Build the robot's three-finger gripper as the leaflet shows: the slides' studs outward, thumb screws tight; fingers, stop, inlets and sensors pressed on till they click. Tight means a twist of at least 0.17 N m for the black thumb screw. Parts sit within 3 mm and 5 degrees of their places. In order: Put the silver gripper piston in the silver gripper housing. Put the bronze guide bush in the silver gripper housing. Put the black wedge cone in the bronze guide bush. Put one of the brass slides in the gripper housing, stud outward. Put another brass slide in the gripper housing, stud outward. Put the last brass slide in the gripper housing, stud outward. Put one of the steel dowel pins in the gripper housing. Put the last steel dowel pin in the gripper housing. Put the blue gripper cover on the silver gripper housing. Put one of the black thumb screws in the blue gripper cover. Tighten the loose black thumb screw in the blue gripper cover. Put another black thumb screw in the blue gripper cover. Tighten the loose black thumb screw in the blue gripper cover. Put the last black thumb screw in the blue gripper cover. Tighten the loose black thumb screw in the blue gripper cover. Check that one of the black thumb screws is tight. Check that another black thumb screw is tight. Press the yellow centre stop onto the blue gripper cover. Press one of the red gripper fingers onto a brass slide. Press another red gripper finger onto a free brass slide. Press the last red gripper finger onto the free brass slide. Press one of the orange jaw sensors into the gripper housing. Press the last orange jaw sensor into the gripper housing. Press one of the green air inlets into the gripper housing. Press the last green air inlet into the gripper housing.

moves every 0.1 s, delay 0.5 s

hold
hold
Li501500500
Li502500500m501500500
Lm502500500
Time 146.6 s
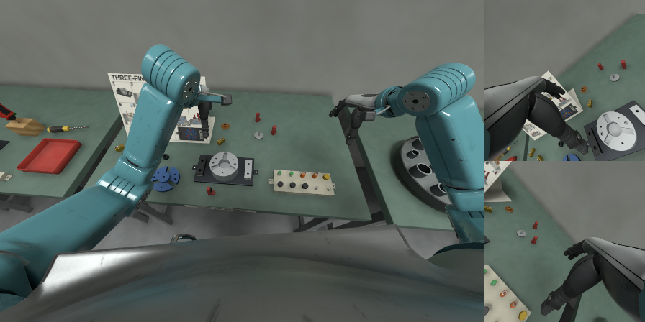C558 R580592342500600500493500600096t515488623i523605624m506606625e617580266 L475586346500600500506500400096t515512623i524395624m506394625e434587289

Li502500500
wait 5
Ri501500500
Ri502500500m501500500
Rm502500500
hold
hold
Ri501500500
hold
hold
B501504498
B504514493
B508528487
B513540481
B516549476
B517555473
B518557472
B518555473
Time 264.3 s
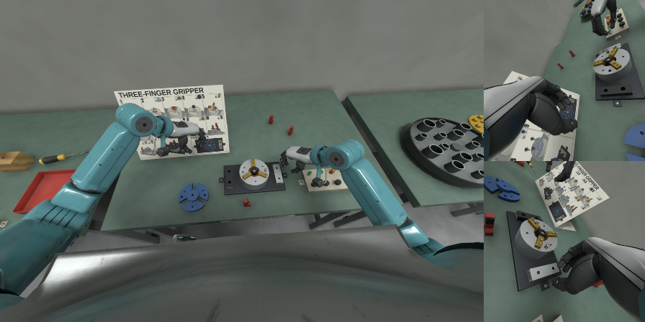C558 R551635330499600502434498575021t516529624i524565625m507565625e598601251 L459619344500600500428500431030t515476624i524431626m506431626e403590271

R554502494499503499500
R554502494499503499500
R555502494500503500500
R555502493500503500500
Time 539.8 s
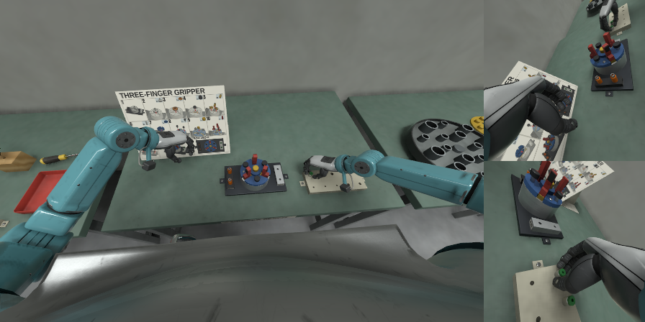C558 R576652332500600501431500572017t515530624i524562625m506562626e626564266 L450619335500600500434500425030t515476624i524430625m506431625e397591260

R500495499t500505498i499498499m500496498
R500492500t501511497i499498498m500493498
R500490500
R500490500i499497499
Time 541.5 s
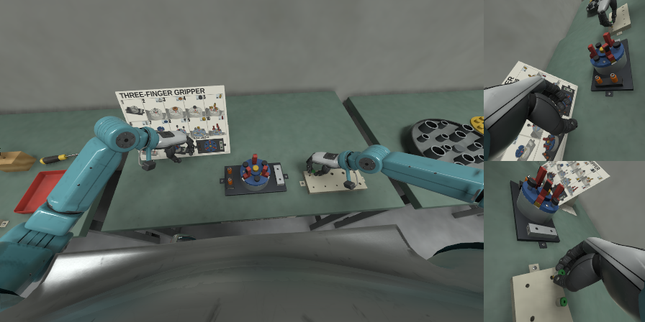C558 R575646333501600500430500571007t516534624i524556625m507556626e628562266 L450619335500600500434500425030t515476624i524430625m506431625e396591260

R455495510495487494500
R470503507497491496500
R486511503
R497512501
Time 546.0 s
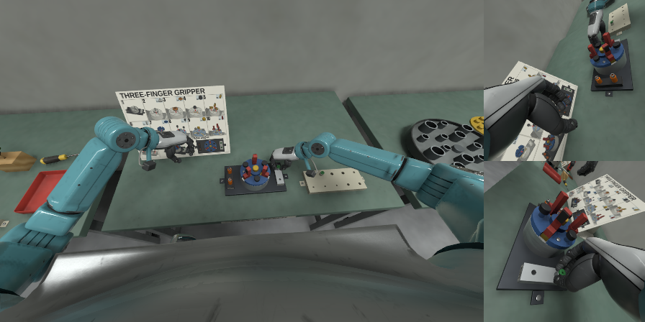C558 R542650340501600500410501544007t516534624i524556625m506555626e609576283 L450619335500600500434500425030t515476624i524430625m506431625e397591260

R500494500
R500491500t499504499
R500490500
R500491500t500503499m500498499
R500493500
R500496500m500498500
Rm500499500
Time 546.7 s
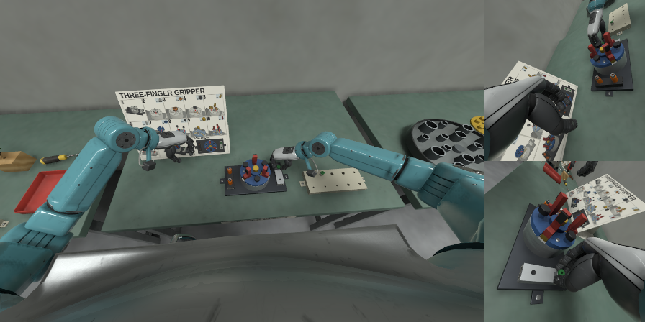C558 R542649340502600500410501544008t516534624i524557626m507556626e610576283 L450619335500600500434500425030t515476624i524430625m506431625e397591260

hold
Rt500499501i500498500m500498500
Rt500502501i500495500m500497500
hold
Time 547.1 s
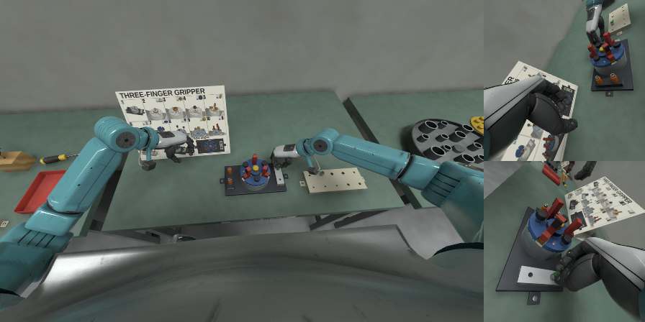C558 R542646340501600500410501544004t515536623i524556625m507554625e611575283 L450619335500600500434500425030t515476624i524430625m506431625e397591260

Rt500504500
R504498499500501500500t500495500i500511501m500510500
R510494498500503500500t500489500i501515500m500516500
R521492495500507501500t500487500i500515500m500516500
R536492492500511501500i500509499
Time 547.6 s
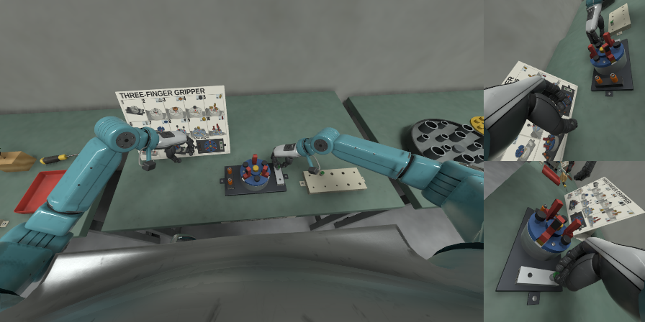C558 R541645340501600500410501544002t515536624i524554626m507552625e611574283 L450619335500600500434500425030t515476624i524430625m506431625e397591260

R547492489500515501500
R552491489500517500500
R553492488500517500500
R554492489500517501500
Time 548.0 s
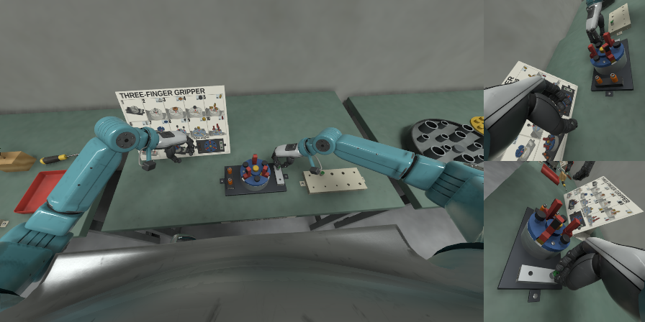C558 R543644340502600500411501546009t515535624i524559626m507558625e613573282 L450619335500600500434500425030t515476624i524430625m506431625e397591260

R553495491500517501500
R550498493500516500500
R538505498500512500500
R520512505500506500500
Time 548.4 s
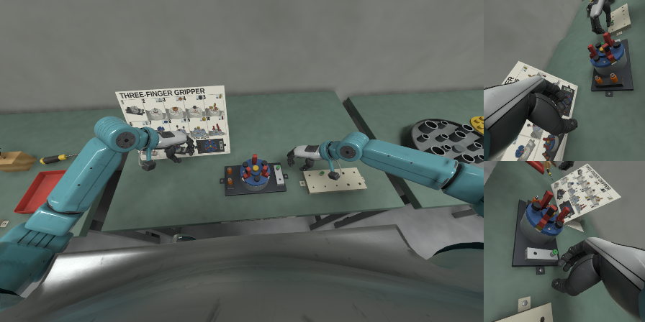C558 R561640335501600500422500563027t515526624i524568625m507568625e624565271 L450619335500600500434501425030t515476624i524430625m506431625e396591260

R506513507500502500500
R501509506
hold
hold
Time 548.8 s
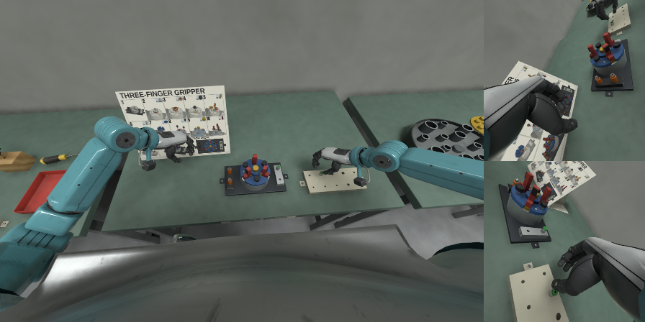C558 R583638331500600500439499580027t515526624i524568625m507568625e632554261 L450619335500600500434501425030t515476624i524430625m506431625e396591260

R500501500
hold
hold
hold
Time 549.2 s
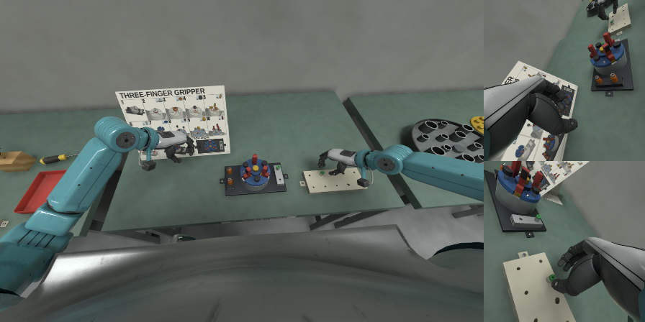C558 R588642333499600501444499583027t515526624i524568625m507568625e631555261 L450619335500600500434500425030t515476624i524430625m506431625e397591260

R500506500
R500512500499500499500
R500516500e496508506
R501516500
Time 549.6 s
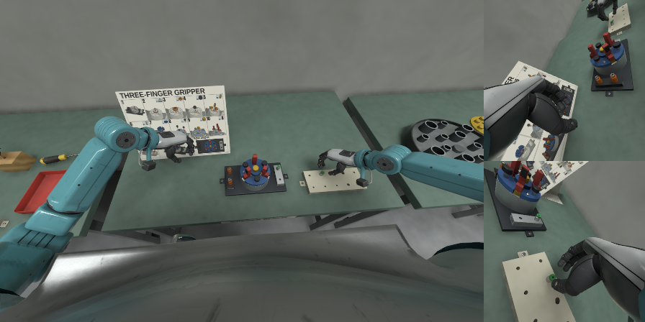C558 R588643333500600501444499583027t515526624i524568625m507568625e631556261 L450619335500600500434500425030t515476624i524430625m506431625e397591260

R500515500
R500513499
hold
R500502500
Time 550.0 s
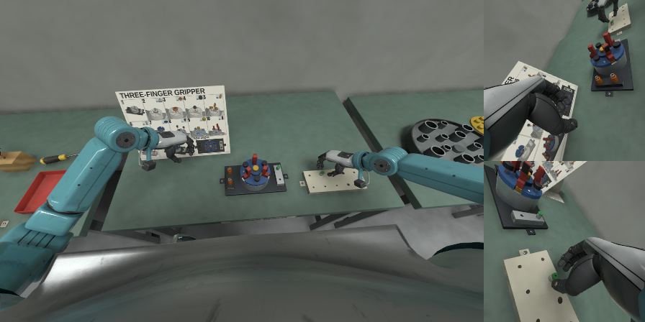C558 R588646333500600500444500583027t515526624i524568625m507568625e631557262 L450619335500600500434500425030t515476624i524430625m506431625e397591260

hold
Rt500505500i500496500m500495500
hold
Ri500496500
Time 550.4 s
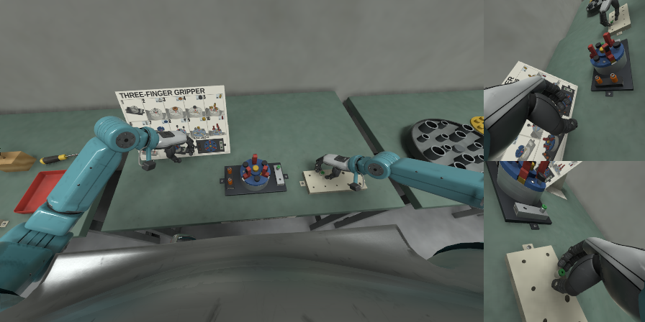C558 R589652333500600500444501583027t515526624i524568625m507568625e629560263 L450619335500600500434500425030t515476624i524430625m506431625e397591260

Rt500504500i500495500m500495500
Rt500503500m500495500
Rt500503500i500495500m500495500
Rt500504500i500495500m500495500
Rt500504500i500495500m499500500
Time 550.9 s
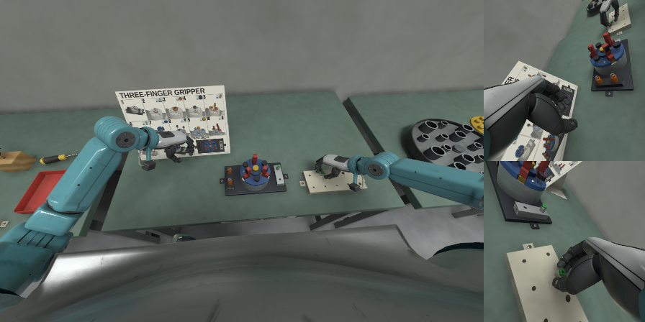C558 R589652333500600500444500583020t515529624i524565625m507564625e629561263 L450619335500600500434500425030t515476624i524430625m506431625e397591260

Rt500502500i500495500m500501500
Ri499499499m500498499
Rt500505498i499498499m500495498
Rt501509497i498497498m500494498
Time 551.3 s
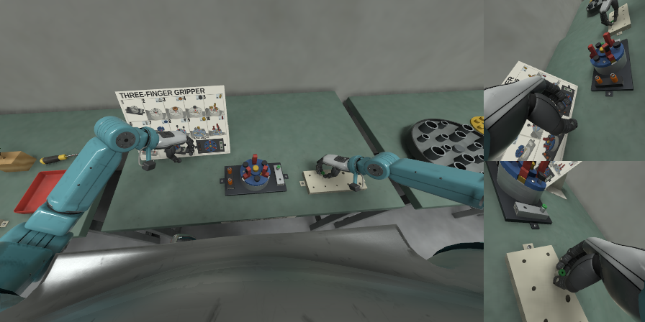C558 R589652333500600500444500583012t516533624i524560625m507559625e629561263 L450619335500600500434500425030t515476624i524430625m506431625e397591260

R500499500
R500496500i499496499
R500493500t500507498
R499491500
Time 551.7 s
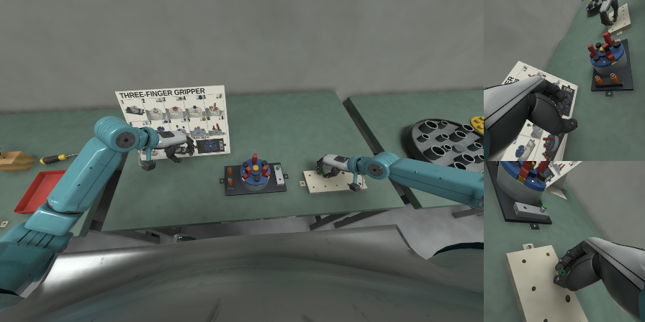C558 R589652333500600500444500583009t515534625i524557626m507559625e629561263 L450619335500600500434500425030t515476624i524430625m506431625e397591260

R500490500
R500489500
R500491500
hold
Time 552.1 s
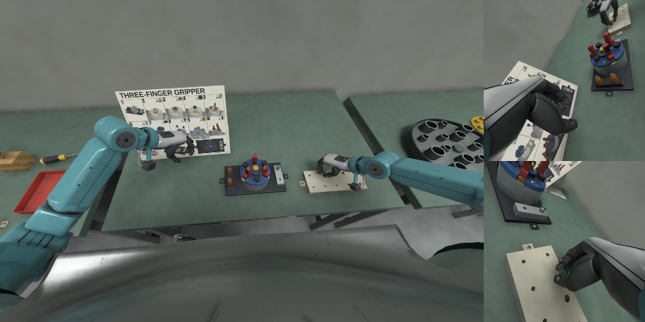C558 R589651333500600500444501583007t516535624i524557625m507558625e629560263 L450619335500600500434500425030t515476624i524430625m506431625e397591260

hold
hold
R492499499499500500500
R482497498498500499500
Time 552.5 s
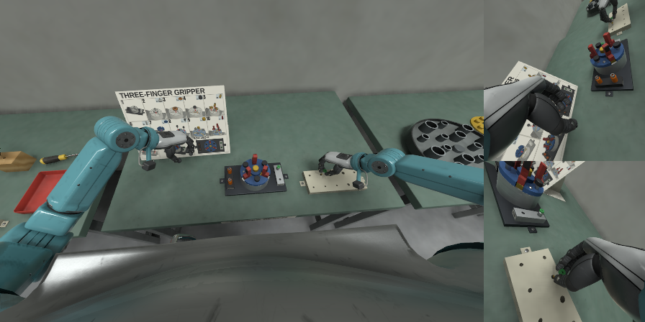C558 R588647333500600500444501583007t516535624i524557626m507558625e630558262 L450619335500600500434500425030t515476624i524430625m506431625e397591260

R469495496497500498500
R459494495496501497500
R452493495495501497500
R449493495494500497500
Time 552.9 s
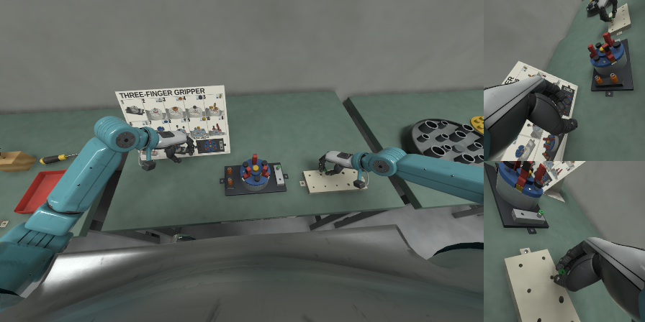C558 R588646333501600500444501583007t516535624i524557626m507558625e630557262 L450619335500600500434500425030t515476624i524430625m506431625e397591260

R448492495494500497500t500508497i499495498m499495498
R448493495494500496500t500509497
R450495494495500496500
R456498494495499497500t501507498i499497499m500496499e473519523
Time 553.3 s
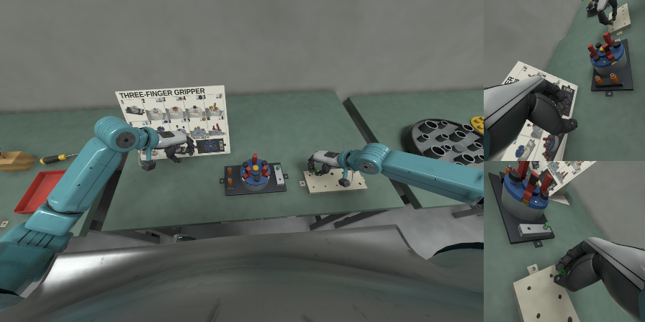C558 R574644331504600494445507583007t516535624i524557626m507558625e628561264 L450619335500600500434500425030t515476624i524430625m506431625e397591260

R471505496
R487511499t501508498i499496499
R496511499499500500500
R499506499
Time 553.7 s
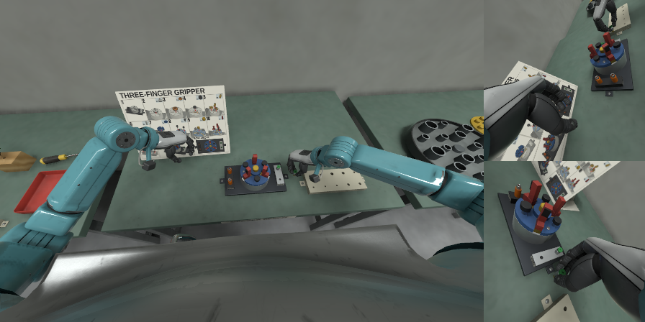C558 R553641329508599486445516582007t515535624i524557625m506557625e620572272 L450619335500600500434500425030t515476624i524430625m506431625e397591260

R500503500t500507498m500496498
hold
hold
hold
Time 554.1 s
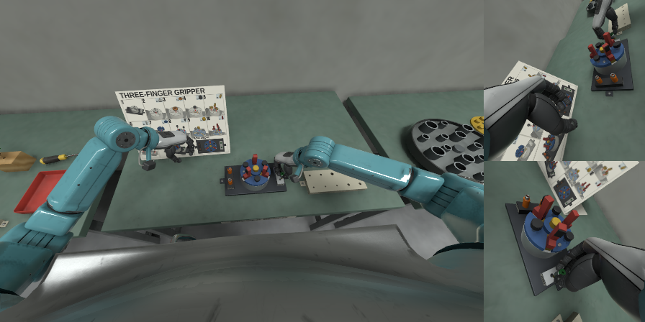C558 R542644328511598482445521581007t515535624i524557625m506557626e612578278 L450619335500600500434500425030t515476624i524430625m506431625e397591260

R500503500501501500500
R499505500502501500500
R499506500
R500504500
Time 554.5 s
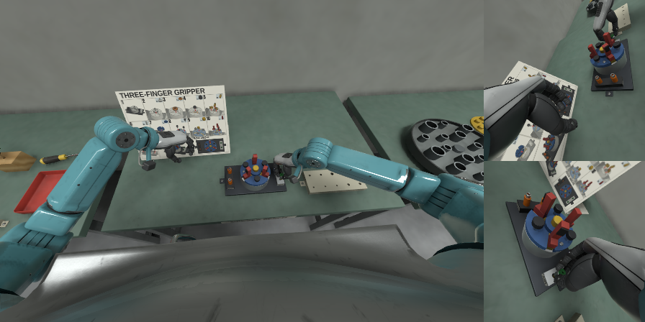C558 R542645328511598482445521581007t515535624i524557626m506557626e611579278 L450619335500600500434500425030t515476624i524430625m506431625e397591260

R499503501
R498502502
R497502503
R498501503501500501500
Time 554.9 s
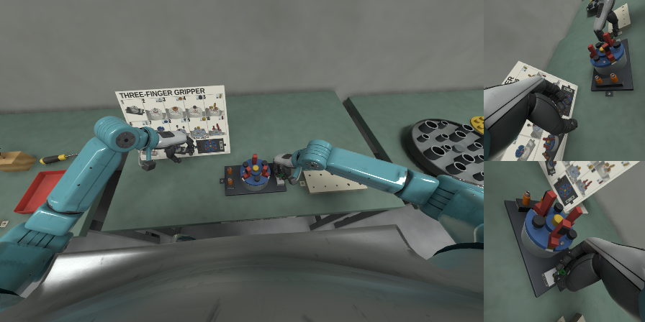C558 R542646328510598483446520582007t515535624i524557626m506557626e611580278 L450619335500600500434500425030t515476624i524430625m506431625e397591260

R501500500505500504500
R503501497509500507500
R504502495512500508500
R504503495511500507500t500509497i499495498m500494497
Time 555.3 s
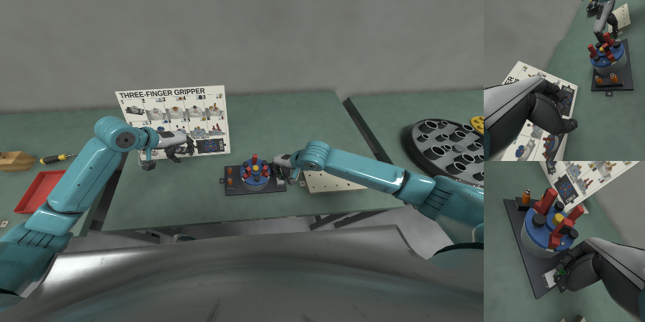C558 R542648328510598483446520582007t515535624i524557626m506557626e610580278 L450619335500600500434500425030t515476624i524430625m506431625e397591260

R503502496507500505500t500507498i500496499m500496498
R501502498
Ri499497499
Rm499495498
